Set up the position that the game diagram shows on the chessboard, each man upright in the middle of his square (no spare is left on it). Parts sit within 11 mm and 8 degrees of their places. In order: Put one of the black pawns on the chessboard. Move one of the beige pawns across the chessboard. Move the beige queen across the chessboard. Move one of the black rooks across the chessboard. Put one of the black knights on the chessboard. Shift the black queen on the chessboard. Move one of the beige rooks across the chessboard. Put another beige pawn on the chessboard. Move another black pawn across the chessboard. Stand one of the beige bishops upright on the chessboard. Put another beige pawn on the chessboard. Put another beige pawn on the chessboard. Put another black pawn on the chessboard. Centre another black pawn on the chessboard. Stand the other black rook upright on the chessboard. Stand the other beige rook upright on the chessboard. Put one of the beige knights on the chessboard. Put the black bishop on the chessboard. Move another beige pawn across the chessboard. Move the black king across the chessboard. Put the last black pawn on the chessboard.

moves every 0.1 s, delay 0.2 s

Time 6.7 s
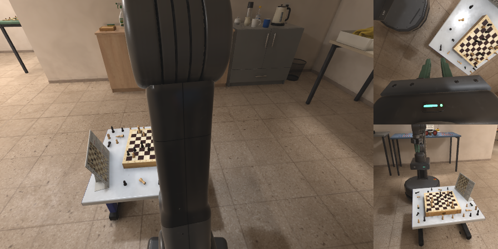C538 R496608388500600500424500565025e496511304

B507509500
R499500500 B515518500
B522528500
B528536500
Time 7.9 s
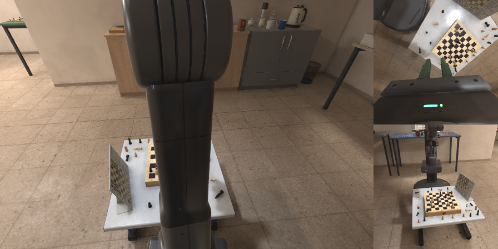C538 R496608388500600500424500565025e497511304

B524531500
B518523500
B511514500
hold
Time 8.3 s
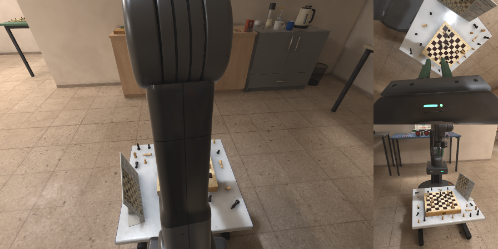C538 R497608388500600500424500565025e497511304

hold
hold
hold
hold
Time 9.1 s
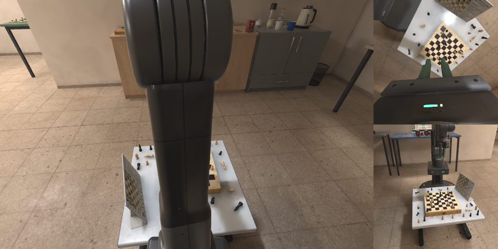C538 R496608388500600500424500565025e497511304

R500521500e500520500
R500525499e500521502
R500524499e500520502
R500521500e500520501
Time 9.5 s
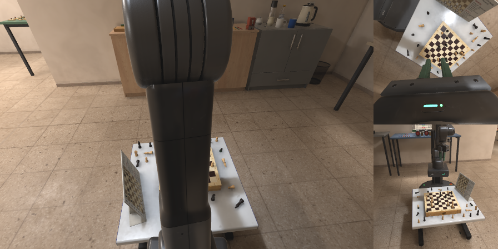C538 R496609388500600500424500565025e496511304

R500520500e500520500
R501518500e500520499
R501518499e500520499
R500520499e500520500
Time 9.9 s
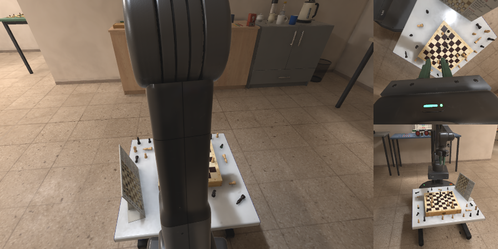C538 R496609388500600500424500565025e496511305

R500519500e500520500
R500519500e500520500
R500519500e500520500
R500520499e500520500
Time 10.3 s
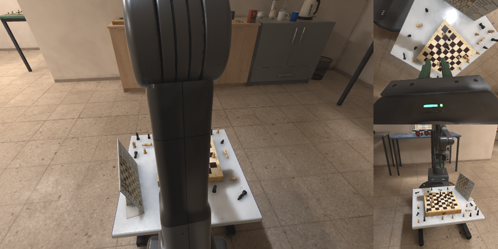C538 R496609388500600500424500565025e496511305

R500519499e500520499
R500519500e500520500
R500520500e500520500
R500520500e500520500
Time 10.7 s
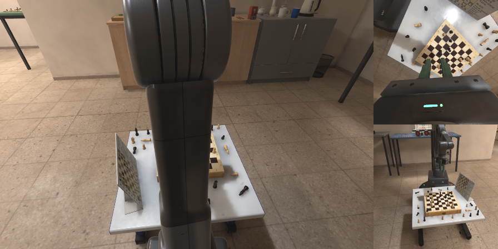C538 R496609388500600500424500565025e496511305

R500519499e500520499
R500515499e500520498
R500510500e501517497
R500504500
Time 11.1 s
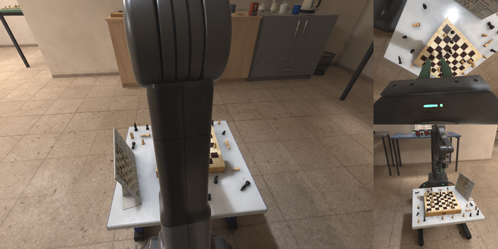C538 R496609388500600500424500565025e496511304

hold
hold
hold
hold
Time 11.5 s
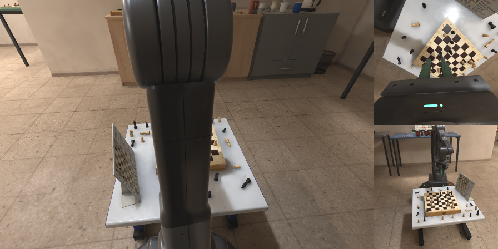C538 R496607388500600500424500565025e497511304

R505508493500505500500
R510516486500510500500
R514523481500515500500
R517529476500519500500
R518532473500521500500
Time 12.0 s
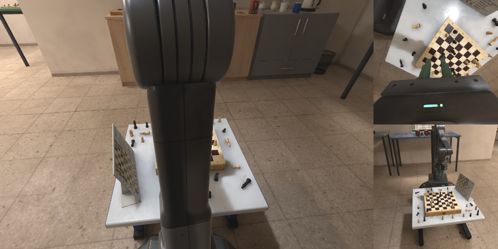C538 R499612384500600500431500573025e497511302

R518532473500521500500
R519532473500521500500
R519532473500521499500
R519532474500521499500
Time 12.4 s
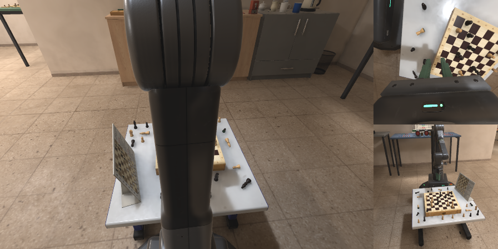C538 R507626373499600500457500590025e499511301

R519532474500521500500
R518531473500521500500
R518531473500520499500
R517531476500518499500
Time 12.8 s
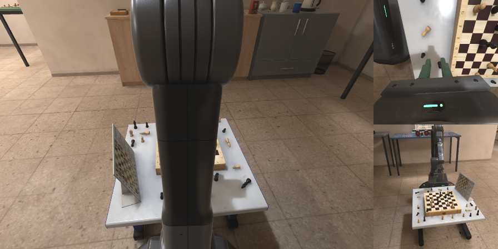C538 R516641361499600500489500599025e500511305

R514529480500516500500
R509523487500510500500
R504516494500504499500
R501508498
